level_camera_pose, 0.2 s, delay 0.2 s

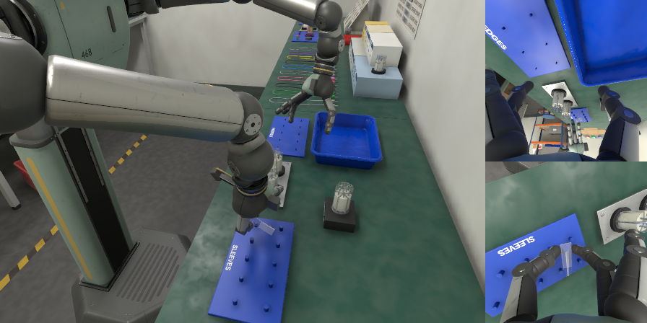R 8 508 493, 1 94 33, 49 -30 82, 14, tips 0 -17 145, 23 91 138, 0 15 147, -23 95 135. L 191 462 845, -23 93 -30, 80 0 -60, 105, tips 0 62 145, 23 -102 129, 0 -61 147, -23 -102 129. Base. Camera 568, -2 58 81, 100 3 0
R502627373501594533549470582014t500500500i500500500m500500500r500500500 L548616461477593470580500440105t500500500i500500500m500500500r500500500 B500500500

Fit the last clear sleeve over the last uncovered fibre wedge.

R502625375495589545560467573001t500503499i500501500m500495499 L548616461477593470580500440106m500499500
